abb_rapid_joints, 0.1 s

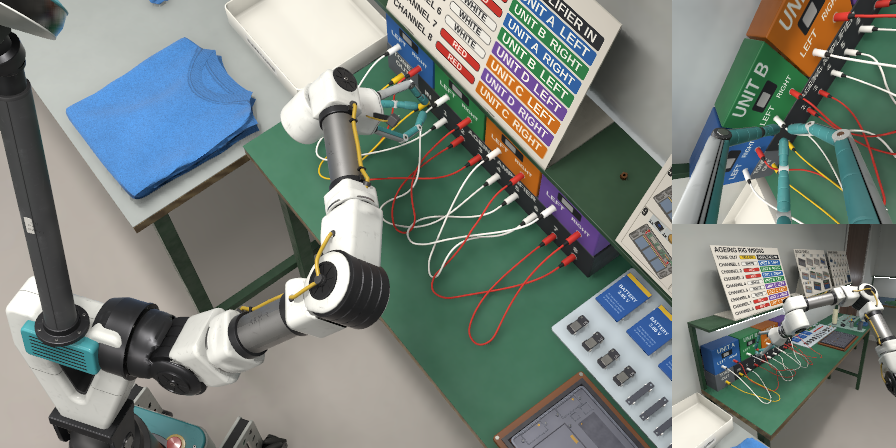R joints 6 133 24 104 -97 66 75, 703 -434 157, 62 -45 -64, -53 37 -77, 14, tips 0 -13 199, 11 7 199, -12 7 199. Torso joints 120. Base. Camera -341 -786 1829, 41 22 -89, 33 -94 -9
MoveAbsJ [5.9,133.0,23.9,104.2,-97.2,65.6,75.2], vmax, fine, tool0;
g_MoveTo 13.8;
Set_thumb [0.0,-13.4,199.3];
Set_index [11.2,6.6,199.4];
Set_middle [-11.8,6.5,199.3];
Set_torso [119.6];
Set_base [0.0,0.0,0.0];

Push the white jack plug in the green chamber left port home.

MoveAbsJ [4.7,133.6,24.5,103.3,-97.2,64.8,75.5], vmax, fine, tool0;
g_MoveTo 14.0;
Set_thumb [0.0,-12.7,198.8];
Set_index [11.4,6.8,199.5];
Set_middle [-12.1,6.5,199.5];
Set_base [0.0,-0.1,0.0];
